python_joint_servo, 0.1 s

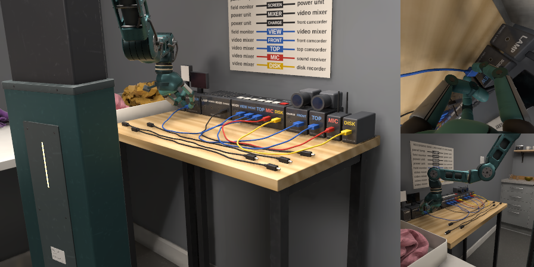R joints -25 22 72 3 -98 39, 540 160 39, 57 -13 -81, 79 -19 58, 28, tips 0 29 106, 17 10 153, -16 9 153. Torso joints 773. Base. Camera -724 -786 355, 79 55 -26, 56 -83 -5
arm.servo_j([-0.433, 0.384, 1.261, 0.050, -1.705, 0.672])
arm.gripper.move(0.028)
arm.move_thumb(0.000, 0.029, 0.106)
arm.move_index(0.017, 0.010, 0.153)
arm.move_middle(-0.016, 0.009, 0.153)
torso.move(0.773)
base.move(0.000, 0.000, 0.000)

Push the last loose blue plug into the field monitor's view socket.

arm.servo_j([-0.423, 0.391, 1.252, 0.053, -1.711, 0.645])
arm.gripper.move(0.014)
arm.move_index(0.009, 0.006, 0.150)
arm.move_middle(-0.009, 0.005, 0.150)
